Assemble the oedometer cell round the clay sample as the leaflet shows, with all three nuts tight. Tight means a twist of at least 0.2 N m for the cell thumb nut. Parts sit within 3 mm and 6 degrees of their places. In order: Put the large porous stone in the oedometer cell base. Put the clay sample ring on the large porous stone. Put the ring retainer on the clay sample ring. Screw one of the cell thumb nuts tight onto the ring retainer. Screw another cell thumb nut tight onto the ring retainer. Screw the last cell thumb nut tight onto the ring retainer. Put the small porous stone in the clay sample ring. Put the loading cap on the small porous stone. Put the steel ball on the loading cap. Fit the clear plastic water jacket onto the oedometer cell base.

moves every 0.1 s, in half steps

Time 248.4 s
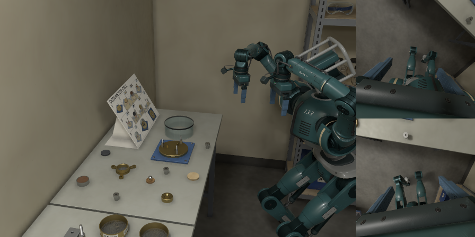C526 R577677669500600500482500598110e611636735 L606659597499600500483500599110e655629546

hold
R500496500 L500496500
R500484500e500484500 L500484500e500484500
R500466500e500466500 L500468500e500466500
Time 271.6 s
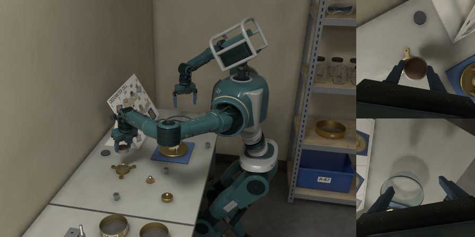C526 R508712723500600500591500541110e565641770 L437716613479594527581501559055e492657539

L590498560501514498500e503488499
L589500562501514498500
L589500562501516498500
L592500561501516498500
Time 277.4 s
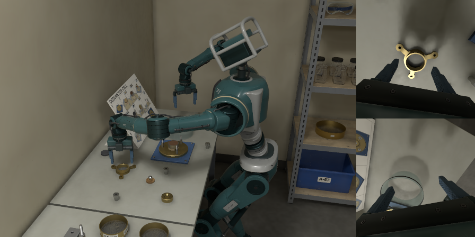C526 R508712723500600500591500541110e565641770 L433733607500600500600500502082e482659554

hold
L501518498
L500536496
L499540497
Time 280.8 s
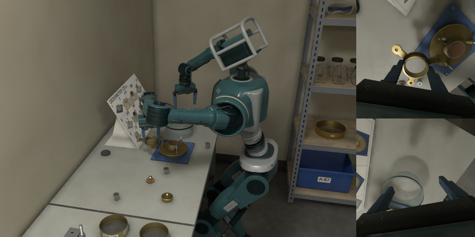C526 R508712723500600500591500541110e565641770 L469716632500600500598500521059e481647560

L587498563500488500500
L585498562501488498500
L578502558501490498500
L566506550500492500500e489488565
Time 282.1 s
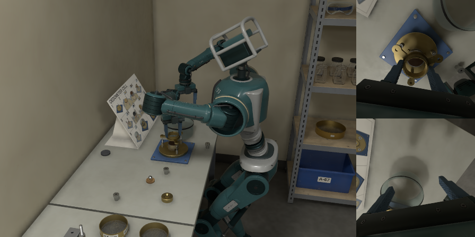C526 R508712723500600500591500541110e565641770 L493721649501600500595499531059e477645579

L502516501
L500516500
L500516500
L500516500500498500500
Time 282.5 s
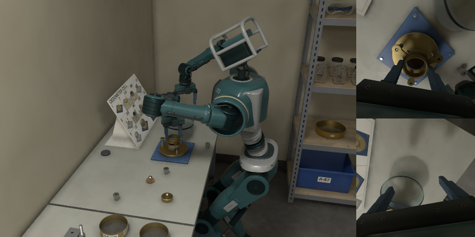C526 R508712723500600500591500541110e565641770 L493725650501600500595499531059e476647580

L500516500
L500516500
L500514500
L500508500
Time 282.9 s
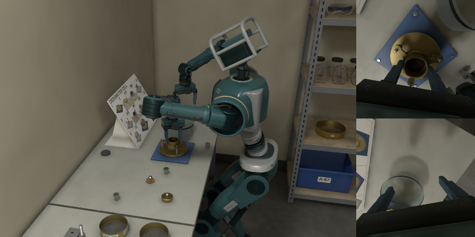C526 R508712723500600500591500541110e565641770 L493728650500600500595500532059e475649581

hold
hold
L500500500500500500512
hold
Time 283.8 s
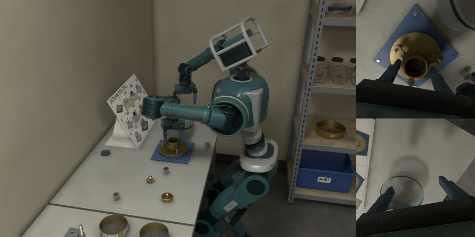C526 R508712723500600500591500541110e565641770 L493728650501600500595499532071e475650581

L496454494500488500476e509468484
L478450463500470500500
L459462431500452500500
L447480412500444500500
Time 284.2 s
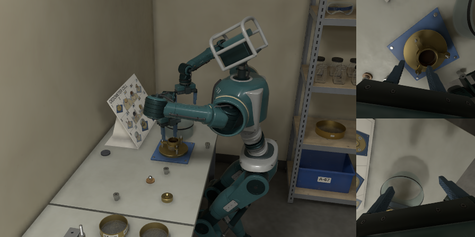C526 R508712723500600500591500541110e565641770 L487719640500600501583499556049e478644570

L446494405498442499500
L446500405498442499500e541510404
L443500406498444499500e545508417
L441500405499444502500
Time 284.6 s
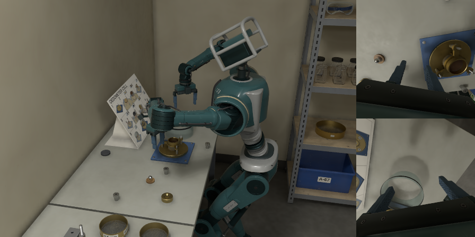C526 R508712723500600500591500541110e565641770 L474719619501600501552499585047e487647549

L443500406499444502500
L442500403497442501500
L442500403498442499500
L444500404498444499500e542516455
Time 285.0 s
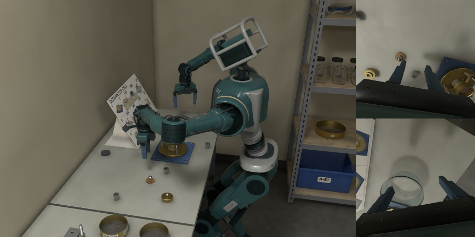C526 R508712723500600500591500541110e565641770 L462719598501600501511499599047e497652535

L444502404497444501500e536512465
L443500406497444501500e531512472
L443500406497444501500e523512479
L441500405499442502500e517512485
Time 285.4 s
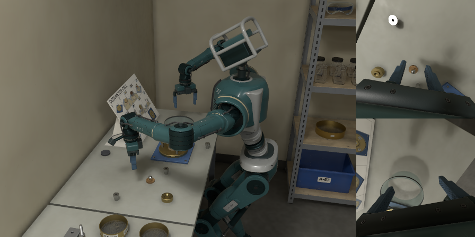C526 R508712723500600500591500541110e565641770 L449719577500600500469500595047e504655528

L441500405499442502500e510508491
L443504406497444501500e503504497
L446510409497446501500
L459536431499450502500
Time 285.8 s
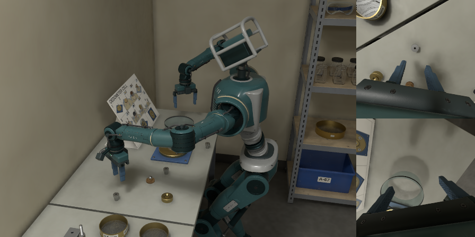C526 R508712723500600500591500541110e565641770 L437721558500600500432500574047e505656527

L473560459499460502500
L488556482498478499500
L495536496
L500516500499500502500
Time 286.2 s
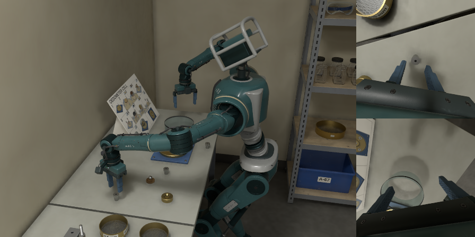C526 R508712723500600500591500541110e565641770 L435731554501600500423501563047e503658529

hold
hold
hold
L498522499
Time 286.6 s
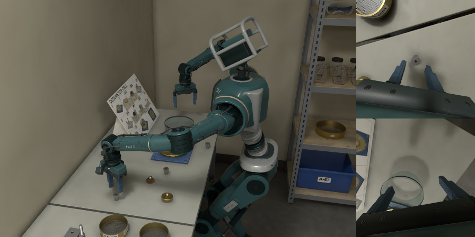C526 R508712723500600500591500541110e565641770 L435731554500600500423500563047e503659528

L497542497
L499546497
L501534498
L500518500
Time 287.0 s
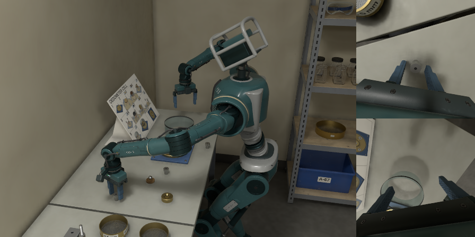C526 R508712723500600500591500541110e565641770 L435740553500600500423500563047e502661529

L500506500
hold
L500500500500500500460
L500500500500500500460
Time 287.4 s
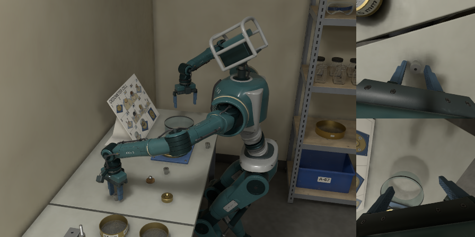C526 R508712723500600500591500541110e565641770 L435740553500600500423500563039e501661529

L500500500500500500460
L500500500500500500466
hold
hold
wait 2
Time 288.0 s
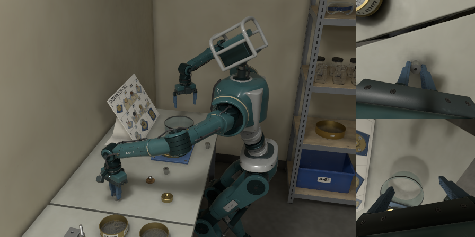C526 R508712723500600500591500541110e565641770 L435740553500600500423500563024e501661529

L500482500
L500458500
L500428500
L501410503
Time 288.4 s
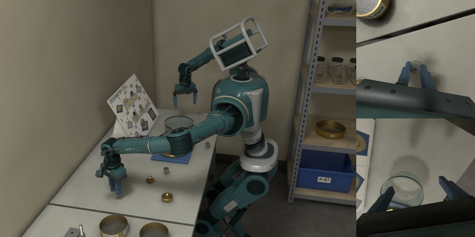C526 R508712723500600500591500541110e565641770 L435732553500600500423500563024e503660528

L508406523
L519420544
L531450568
L538478587500498500500
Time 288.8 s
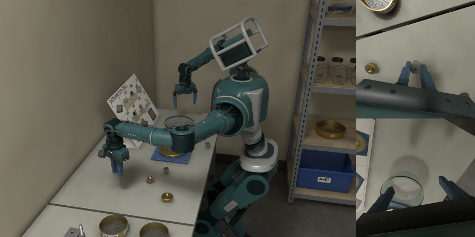C526 R508712723500600500591500541110e565641770 L439715562500600500423500563024e505656527

L541494596
L543498597e479482520
L544500600
L544498600503498499500
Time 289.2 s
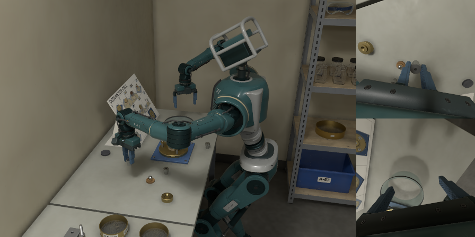C526 R508712723500600500591500541110e565641770 L448714583499600499422500563024e501653531

L543498597
L541498596
L543498597500500500500e461474549
L544498598500498500500
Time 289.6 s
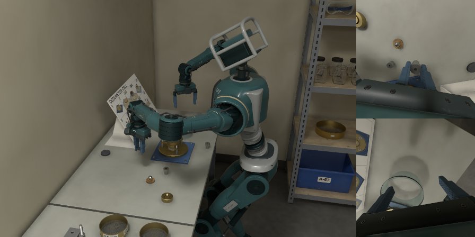C526 R508712723500600500591500541110e565641770 L457714604500600500422500562024e493650539

L543498597
L542498599
L543498597
L541498596e465476581
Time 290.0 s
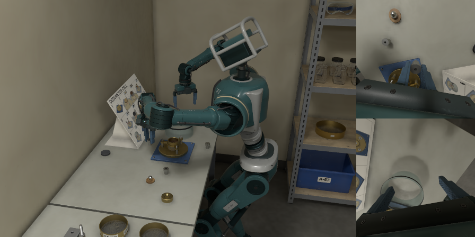C526 R508712723500600500591500541110e565641770 L467713625500600500421500561024e485646554

L540498598500498500500e467478586
L541498596e471488588
L539500589e478492582
L535504579e484494576
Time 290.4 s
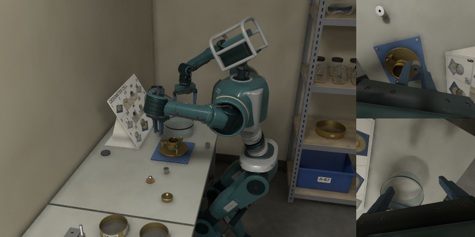C526 R508712723500600500591500541110e565641770 L476713646500600499420500561024e478642573

L521512549e490500550
L510516519
L501510503
L500504500
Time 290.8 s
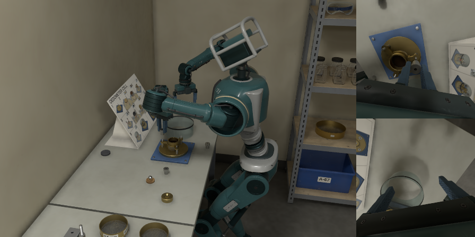C526 R508712723500600500591500541110e565641770 L479716653500600500420500561024e477643580

hold
hold
L498506499502500501500
L498514499
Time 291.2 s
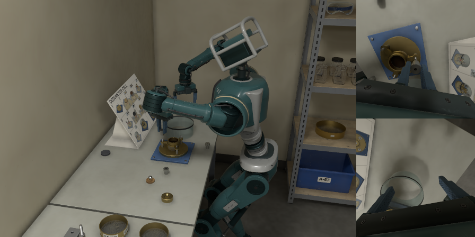C526 R508712723500600500591500541110e565641770 L479717653500600501420499561024e477643580

L499518497
L500516500
L500516500502500501500
L500516500
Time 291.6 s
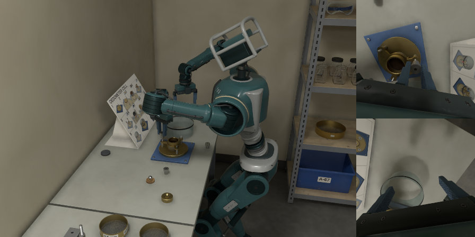C526 R508712723500600500591500541110e565641770 L478721652499600501420499560024e476645580

L500516500
L500516500
L500516500
L500516500
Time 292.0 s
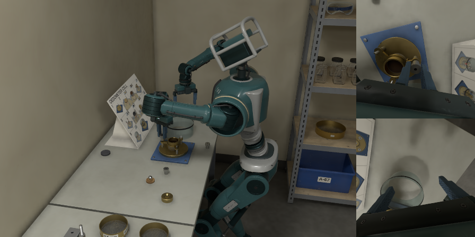C526 R508712723500600500591500541110e565641770 L478724653499600501420499561024e476647580

hold
hold
L500502500500544500500
L500502500499590502500e499504502
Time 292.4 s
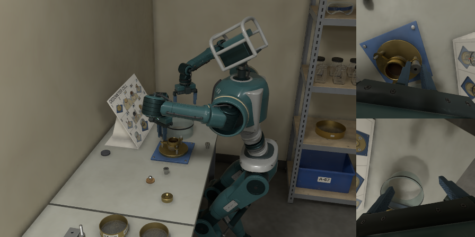C526 R508712723500600500591500541110e565641770 L479725652500600501435499576024e476648580

L499502502499610502500
L499502502500612500500
L499502502500610500500e498510499
L499502502500610500500
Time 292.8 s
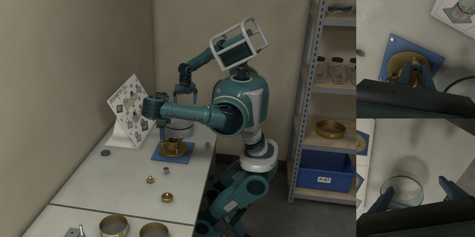C526 R508712723500600500591500541110e565641770 L479725652499600501512499599024e475650580

L499502502500610500500e499504497
L499502502500610500500
L499502502500610500500
L499502502500612500500e499508497
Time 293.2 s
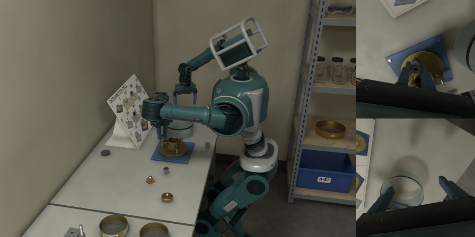C526 R508712723500600500591500541110e565641770 L478725652499600501580500559024e475651580

L499502502500610500500
L499502502500610500500
L499502502502610501500e499506502
L499502502502610501500
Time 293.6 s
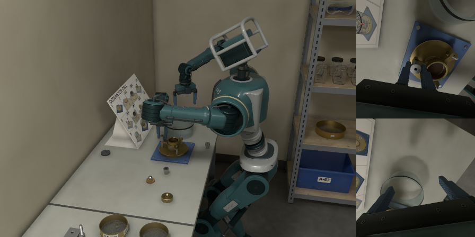C526 R508712723500600500591500541110e565641770 L478725652500600501598501482024e475653579

L499502502500610500500
L499502502500610500500e499506497
L499500502502610501500
L499500502502610501500
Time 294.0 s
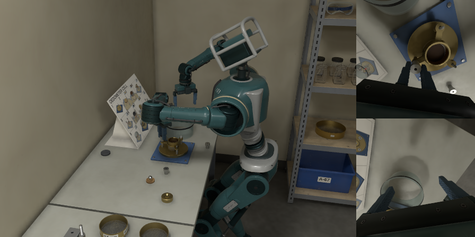C526 R508712723500600500591500541110e565641770 L478725652500600501554501416024e475654579

L499500502502610501500e500504500
L499500502501612503500
L499500502501610503500
L499500502500608500500e499504502
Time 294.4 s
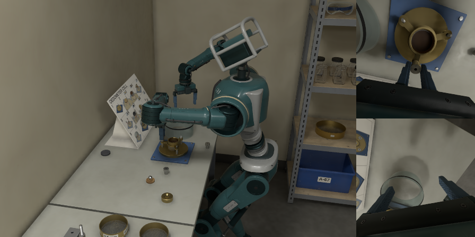C526 R508712723500600500591500541110e565641770 L478725652499600501475501403024e475656579

L499500502500610500500
L499500502502610501500e500504500
L499500502502610501500
L499500502500602500500
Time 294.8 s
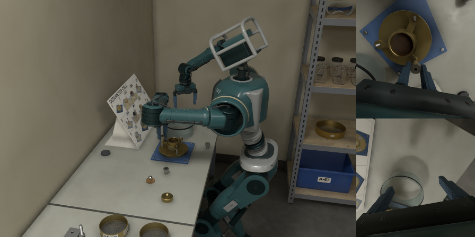C526 R508712723500600500591500541110e565641770 L478725652499600501413500451024e474656579

L499500502500564500500e500498500
L499500502500524500500
hold
hold
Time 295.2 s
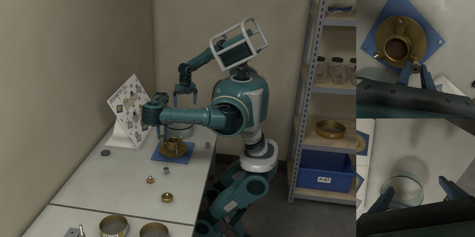C526 R508712723500600500591500541110e565641770 L478725652499600500405500470024e474656579

L499500502502452501510
L499500502502406501508
L500500500500388500500e500496500
L501500498500388500500
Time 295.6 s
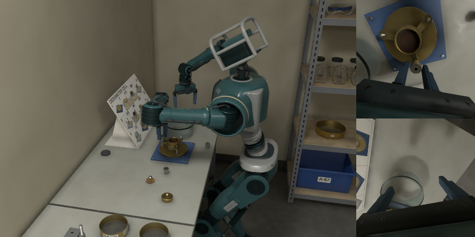C526 R508712723500600500591500541110e565641770 L478725653499600501443500418032e474656579

L500500500500388500500e501490503
L500500500501388498500
L500500500501388498500
L501500498500388500500e501492498
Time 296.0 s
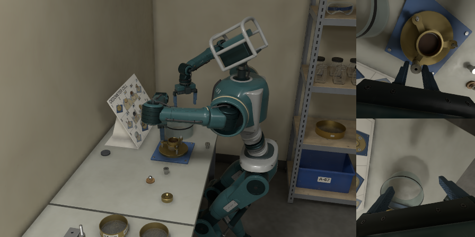C526 R508712723500600500591500541110e565641770 L478725653499600501522501403032e475655579

L500500500500388500500
L500500500500388500500
L500500500500388500500e501492503
L500500500500388500500
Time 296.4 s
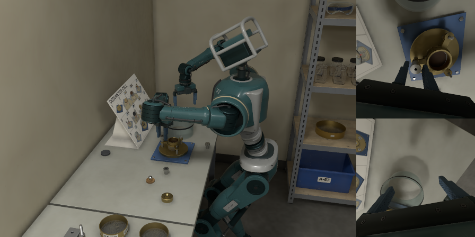C526 R508712723500600500591500541110e565641770 L478725653499600501587502451032e475654579

L500498500501390498500
L500500500501390498500e501492503
L500500500500388500500
L500500500500386500500
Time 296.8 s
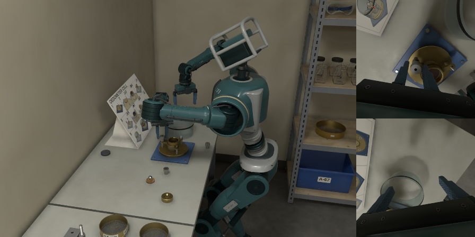C526 R508712723500600500591500541110e565641770 L478725653499600501595501532032e475652579

L500500500501388498500e501492503
L500500500501390498500
L500498500500388500500
L500500500500388500500e501492503
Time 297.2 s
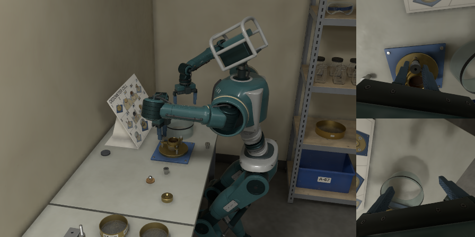C526 R508712723500600500591500541110e565641770 L478725653499600501540499592032e475651580

L500500500500388500500
L500500500500388500500
L500500500500388500500e502490505
L500498500500388500500
